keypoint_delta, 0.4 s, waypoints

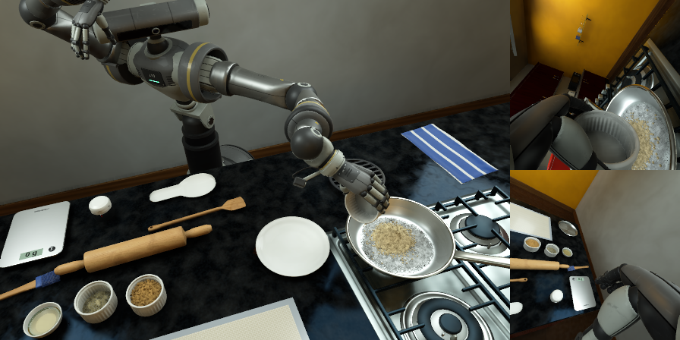R -433 349 931, 0 100 0, -49 0 -87, 81, tips 13 -10 103, 18 89 104, 3 89 105, -11 90 102, -24 88 86. L 223 622 591, 48 87 10, -62 26 74, 81, tips 14 13 102, 18 -83 104, 4 -81 106, -10 -77 103, -23 -73 92. Camera 809, -4 65 76, 100 6 0

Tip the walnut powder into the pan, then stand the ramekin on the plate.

R500500500 L471500526458517438453521472t495478503i499526501m500524497r500502500l500500500
